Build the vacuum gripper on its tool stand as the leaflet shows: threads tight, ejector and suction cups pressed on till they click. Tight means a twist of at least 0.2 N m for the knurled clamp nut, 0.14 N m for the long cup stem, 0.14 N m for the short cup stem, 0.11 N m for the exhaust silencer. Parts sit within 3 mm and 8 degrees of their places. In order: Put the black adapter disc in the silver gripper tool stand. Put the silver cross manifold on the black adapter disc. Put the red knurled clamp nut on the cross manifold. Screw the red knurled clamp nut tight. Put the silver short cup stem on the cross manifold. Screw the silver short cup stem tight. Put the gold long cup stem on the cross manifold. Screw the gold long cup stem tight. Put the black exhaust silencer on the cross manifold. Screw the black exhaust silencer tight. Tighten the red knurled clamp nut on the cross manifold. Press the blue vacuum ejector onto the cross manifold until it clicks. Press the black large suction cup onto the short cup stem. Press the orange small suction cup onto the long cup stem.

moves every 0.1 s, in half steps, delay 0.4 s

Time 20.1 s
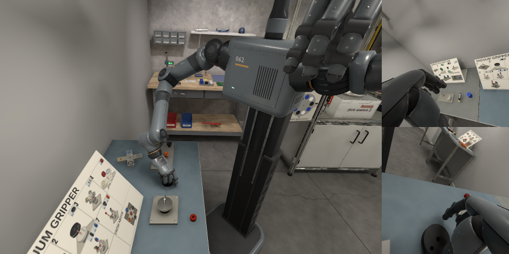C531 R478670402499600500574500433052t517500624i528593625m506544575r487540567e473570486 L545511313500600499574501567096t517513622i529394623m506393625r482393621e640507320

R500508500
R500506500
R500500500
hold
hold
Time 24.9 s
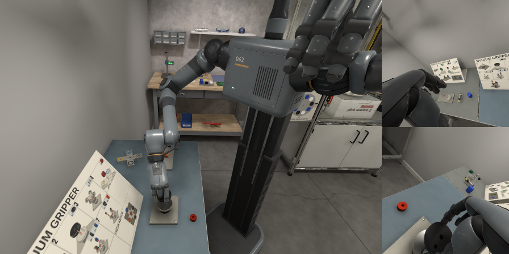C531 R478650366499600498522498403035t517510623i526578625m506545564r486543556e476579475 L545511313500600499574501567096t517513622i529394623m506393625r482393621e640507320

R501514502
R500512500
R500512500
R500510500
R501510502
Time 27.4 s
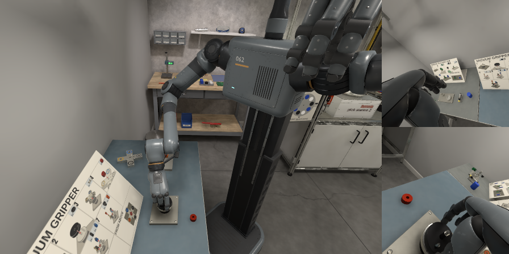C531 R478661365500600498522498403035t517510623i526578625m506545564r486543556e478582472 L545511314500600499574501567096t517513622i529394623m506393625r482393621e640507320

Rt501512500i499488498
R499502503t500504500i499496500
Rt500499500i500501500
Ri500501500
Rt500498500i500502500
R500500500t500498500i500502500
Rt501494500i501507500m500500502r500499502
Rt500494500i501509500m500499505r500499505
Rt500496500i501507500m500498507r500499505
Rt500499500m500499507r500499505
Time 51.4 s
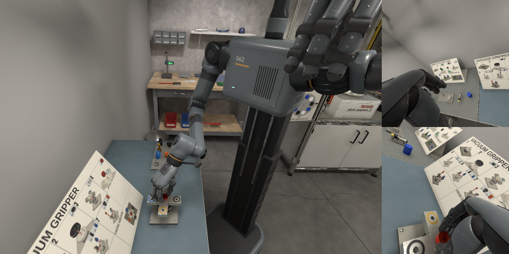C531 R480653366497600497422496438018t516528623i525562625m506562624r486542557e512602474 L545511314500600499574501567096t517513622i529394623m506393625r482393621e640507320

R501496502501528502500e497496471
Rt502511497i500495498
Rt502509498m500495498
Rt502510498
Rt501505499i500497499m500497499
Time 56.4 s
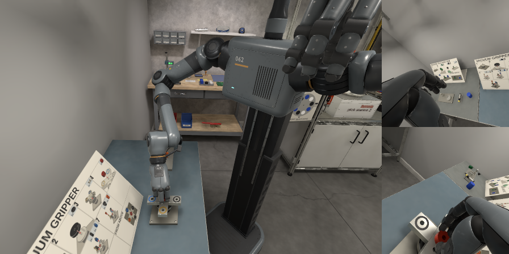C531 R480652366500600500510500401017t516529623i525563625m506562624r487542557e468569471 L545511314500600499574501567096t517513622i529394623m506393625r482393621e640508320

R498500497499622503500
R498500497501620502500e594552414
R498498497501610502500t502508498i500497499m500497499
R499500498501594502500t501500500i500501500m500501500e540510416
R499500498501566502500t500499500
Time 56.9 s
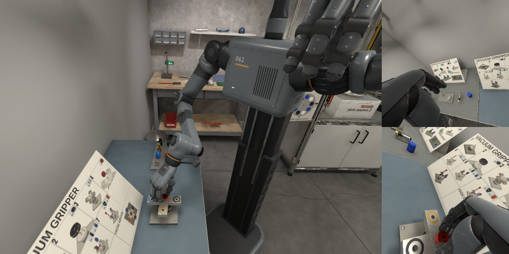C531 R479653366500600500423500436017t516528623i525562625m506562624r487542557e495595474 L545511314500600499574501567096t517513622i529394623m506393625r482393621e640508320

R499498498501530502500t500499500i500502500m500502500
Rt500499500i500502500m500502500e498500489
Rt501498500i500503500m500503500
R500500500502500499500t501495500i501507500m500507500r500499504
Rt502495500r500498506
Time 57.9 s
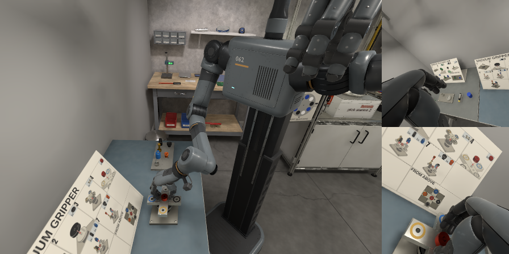C531 R479653366499600500401499514033t517521624i526570625m506570625r487541562e511602452 L545511313500600499574501567096t517513622i529394623m506393625r482393621e640508320

R499500503499400498500
R501500502500386500500
R503500501500380500500e404436573
R502498499499380498500
R500498500499380498500
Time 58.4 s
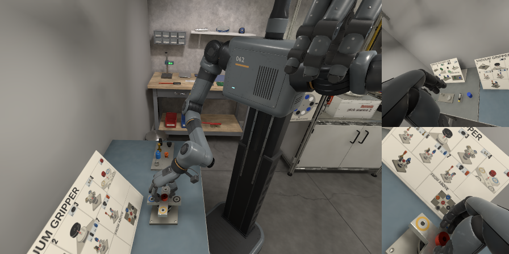C531 R479652366500600501404500472033t517522624i526571625m506571625r487540566e505601461 L545511313500600500574501567096t517513622i529394623m506393625r482393621e640507320

R500498500498392497500
R498496501498410497500
R498496501499422498500
R498498501501428497500
R496498501502436499500
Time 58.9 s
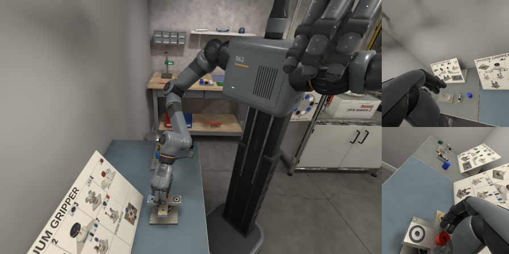C531 R480653366498600501481500402033t517522624i526571625m506571625r487540566e481583476 L545511314500600499574501567096t517513622i529394623m506393625r482393621e640507320

R493498500500444500500
R497498499502444499500
R502496499502438499500e507518467
R502496499502420499500e521550470
R502498503502402499500t500502500i500498500m500497500
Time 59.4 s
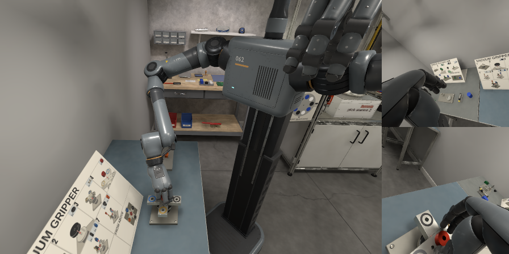C531 R480652366499600500547500412033t517522624i526571625m506571625r487540566e462558462 L545511314500600499574501567096t517513622i529394623m506393625r482393621e640507320

R502498499501388497500t500505500i500495500m500495500
R501498497502384499500m500495500
R501498497503382501500t500504500i500495500m500495500e537500389
R501498497501382502500t500504500i500495500m500495500
R499498498501396502500t500504500i500495500m500495500
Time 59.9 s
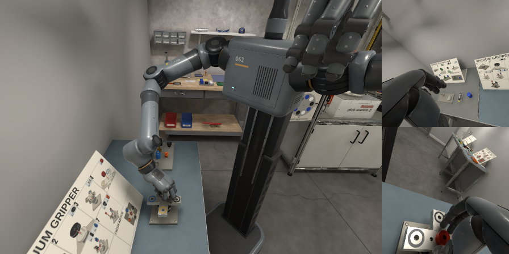C531 R480652366499600499594501466031t517523624i526570625m506570625r487540566e463560450 L545511314500600499574501567096t517513622i529394623m506393625r482393621e640508320

R500498500503418501500t500499500i500495500m500494500
R498498501503478501500i500500499m500497500e512494478
R498500501501542502500t500507499i500496499m500498499
R498500501499586503500t501514497i500495498m500498498r500500497
R498502501500608500500t502517496i499492498m500494497e459502587
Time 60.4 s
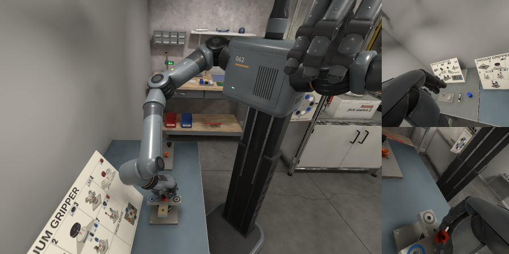C531 R480652366501600498579501562020t517528624i525565625m506562625r487540566e473562425 L545512313500600500574501567096t517513622i529394623m506393625r482393621e640507320

R498500501500618500500m500493497r500500497
R501500502500620500500i499491498m500492497r500500497e464494605
R501500502499616498500r500500497
R501500502499608498500r500500497
R500500500499596498500e484476570
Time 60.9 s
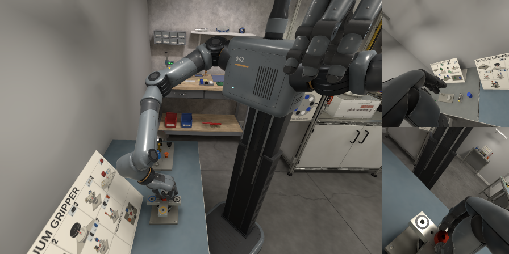C531 R480652366499600499599501511017t516529624i525563625m506561625r487540564e469562433 L545512313500600500574501567096t517513622i529394623m506393625r482393621e640507320

R501502502497580499500t503515496m500493497r500501497
R503500501497572499500e508518559
R504500499499570498500
R504500499499572498500r500501498e548580569
R504500499497576499500
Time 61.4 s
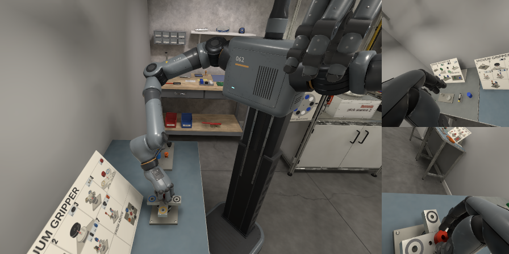C531 R479652365499600501565501424017t516529624i525563625m506561625r487540560e462559456 L545511314500600500574501567096t517513622i529394623m506393625r482393621e640507320

R504500499497580499500
R505500497498596501500
R502500496498612501500
R502500496498620501500e618596479
R502500496499620503500
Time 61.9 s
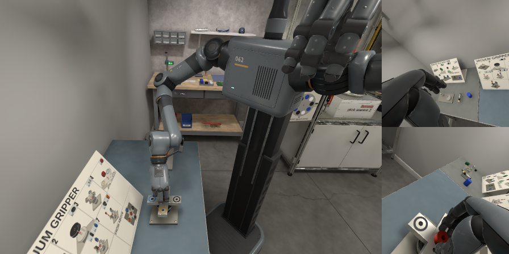C531 R479652366500600501504501400017t516528624i525563625m506560624r487542556e470572472 L545511314500600500574500567096t517513622i529394623m506393625r482393621e640508320

R499500496499620503500e600560427
R499498496498618501500t503512497i499494498m500496498r500501500
R501498497499604503500t501504499i500498499m500499499r500501500e561520412
R502500496501582502500t501500500i500501500m500501500r500499500e526504423
R499498496501548502500t500499500i500501500m500501500r500499500
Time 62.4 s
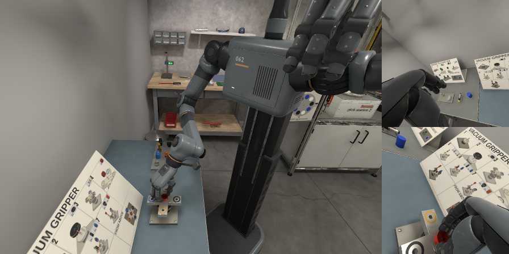C531 R479653366500600501416501445017t516528624i525562625m506560624r487542556e498597472 L545511314500600499574501567096t517513622i529394623m506393625r482393621e640508320

R501498497t501498500i500502500m500501500
R501498497498504501500t501498500i500503500m500502500
Rt501495500i501506500m500507500r500500502
Ri501507500m500510500r500499505
Rt501498500m500507500r500498506
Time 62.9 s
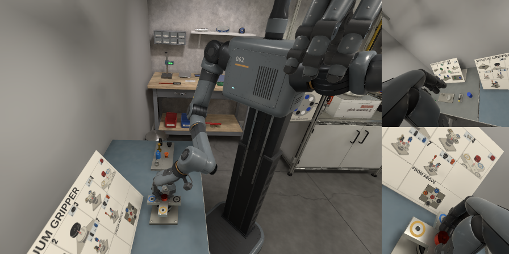C531 R479653366500600501401500513021t515525624i525564625m506562625r487542556e512603453 L545511313500600499574501567096t517513622i529394623m506393625r482393621e640508320

Ri500502500m500503500r500498506
R500500500500480500500r500500505
R500498500500450500500t500501500m500499500r500500504
R499498503500420500500e442482572
R499498503500396500500
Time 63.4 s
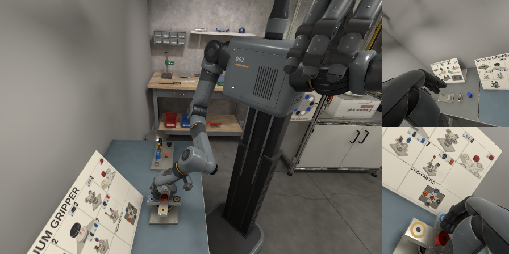C531 R479653366500600500401500514034t516521624i526571625m506572625r487540562e512603453 L545511313500600499574501567096t517513622i529394623m506393625r482393621e640508320

R501500502500384500500
R503500501499380498500e403436571
R502498499499380498500
R500498500499380498500
R500498500499392498500e395392490
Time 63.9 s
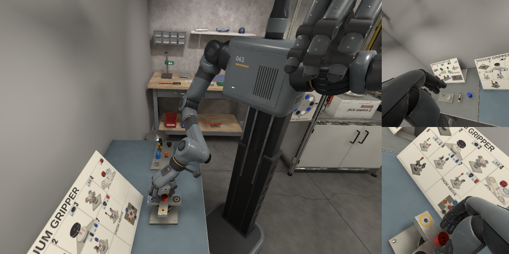C531 R479653366499600501413500450032t517522624i526571625m506571625r487540566e501599466 L545511314500600499574501567096t517513622i529394623m506393625r482393621e640507320

R498498501498412497500
R498498501501424497500
R498498501501430497500
R496498501501438497500
R494498502500444500500e471432431
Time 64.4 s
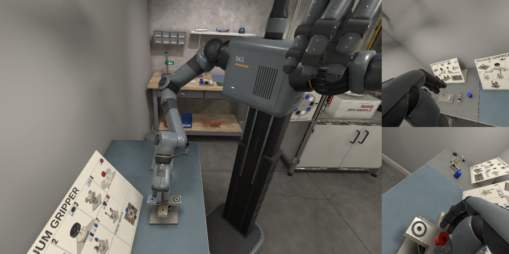C531 R480652366498600500500500400032t517522624i526571625m506571625r487540566e475577474 L545511314500600499574501567096t517513622i529394623m506393625r482393621e640507320

R496496501501444502500e492478455
R502496499502436499500e511530473
R503496501502418499500e520548465
R504500502502400499500t500504500i500497500m500497500
R502498499502388499500t500506500i499495500m500495500
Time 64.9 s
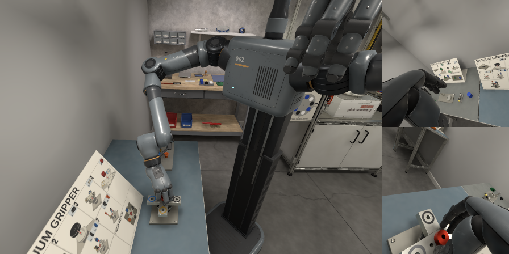C531 R479652366498600499556500417032t517522624i526571625m506571625r487540566e460553458 L545512313500600499574501567096t517513622i529394623m506393625r482393621e640507320

R501498497503382498500t500506500i499494500m500494500
R501498497504380499500t500505500i499494500m500494500e540504387
R501498497503384501500i499494500m500494500
R500498500501400502500t500500499i500499500m500497500
R499500503501424502500t500506498i500496498m500498498e530494444
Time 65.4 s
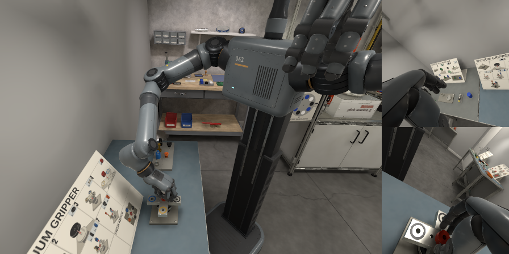C531 R479652366499600498599501489025t517526624i525568625m506568625r487540566e465561445 L545511314500600499574501567096t517513622i529394623m506393625r482393621e640508320

R498500501501484502500t501513497i500494498m500497498r500500498
R498500501501546502500t501517495i499493497m500495497r500500497
R500500500500588500500t501516496i499493498
R501500502500610500500t502515496i499492498m500494498r500500497e458502585
R503498501500618500500r500500497
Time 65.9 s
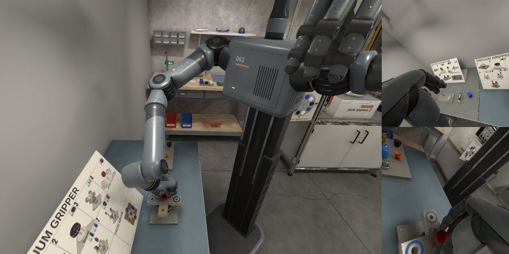C531 R480652366501600499573501568019t517528624i525564625m506563624r487540566e474562422 L545511313500600499574501567096t517513622i529394623m506393625r482393621e640507320

R503498501499618498500e464492605
R502500499499612498500r500500497
R502500499499606498500
R502500499497594499500
R502500499497578499500t503515496r500501498
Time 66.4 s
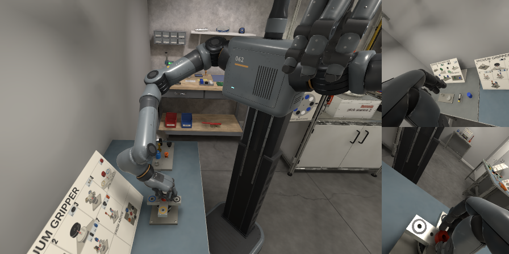C531 R480652366499600500599501485017t516530623i525564625m506563624r487540561e467562439 L545511314500600499574501567096t517513622i529394623m506393625r482393621e640507320

R502500496497566499500e508516552
R504500495499564498500
R504498495500570500500r500501499
R504500495498574501500
R502500496498580501500
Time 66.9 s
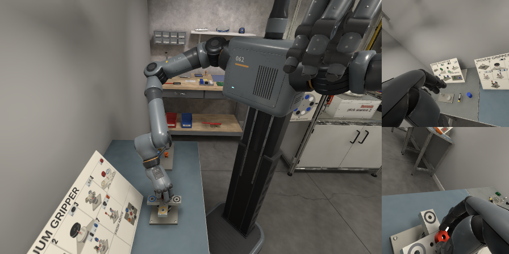C531 R479652366499600500553501415017t516530624i525564625m506563624r487541558e462558459 L545511314500600500574501567096t517513622i529394623m506393625r482393621e640507320

R502498496498594501500r500501499
R501500494499610503500
R499500496499620503500
R498498494499620503500e613580449
R497498495501620502500
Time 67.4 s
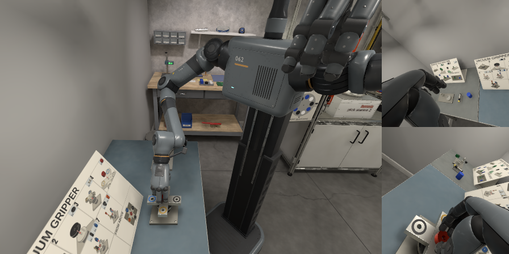C531 R479653366500600501488501401017t516529624i525563625m506562624r487542557e474577474 L545511314500600499574501567096t517513622i529394623m506393625r482393621e640507320

R497498495501618502500t503512497i500495499m500497499
R498500497501602502500t501504499i500499500m500499500e560520410
R501500497501582502500t501500500i500501500m500501500e521502424
R499498498503548501500t501499500i500502500m500501500
R499500498503516501500t501499500i500502500m500502500
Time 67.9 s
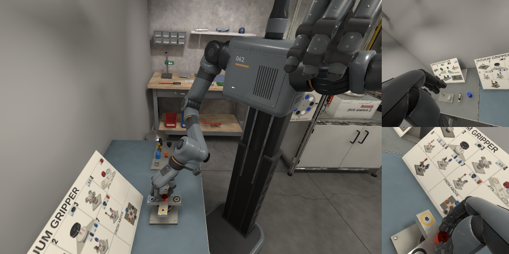C531 R479653366501600500406501465017t515529624i525563625m506562624r486543556e504600468 L545511314500600499574501567096t517513622i529394623m506393625r482393621e640508320

Rt501498500i500503500m500502500
Rt501496500i501506500m500506500r500499502
Rt501495500i501506500m500506500r500499505
R500500500502496499500t501497500r500500506
R500500500500472500500t501500500r500499505
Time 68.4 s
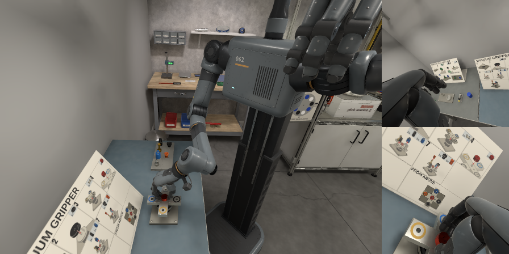C531 R479653366500600500401500514023t515526624i525565625m506565625r486543556e512602453 L545511313500600499574501567096t517513622i529394623m506393625r482393621e640507320

R500498500500440500500r500499505
R502498503500412500500r500499504e439482578
R501498504500392500500
R501500502500382500500r500500502e408446582
R501500502500380500500
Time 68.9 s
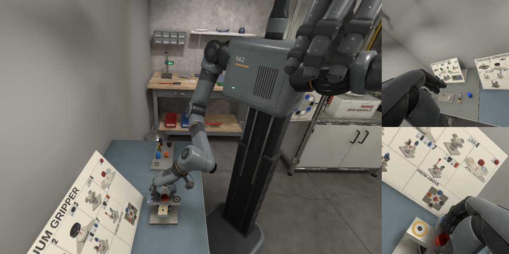C531 R479653366500600500400500499033t517522624i526571625m506571625r487541563e511602455 L545512313500600500574501567096t517513622i529394623m506393625r482393621e640507320

R503500501499380498500
R502498499499382498500e390398511
R500496500499398498500
R498496501501416497500
R499498503499424496500
